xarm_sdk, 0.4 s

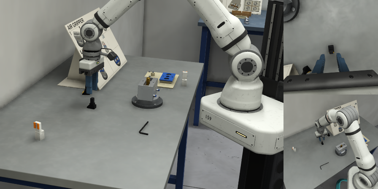R 459 -377 78, 0 0 -100, 85 52 0, 32. Base. Camera 1235 954 681, -56 -74 -37, -81 59 4
arm.set_servo_cartesian([459.4, -376.9, 77.6, -180.0, 0.0, 121.7])
arm.set_gripper_position(246)
base.move(0.0, 0.0, 0.0)

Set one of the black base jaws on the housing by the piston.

arm.set_servo_cartesian([459.2, -374.4, 42.1, -180.0, 0.0, 123.8])
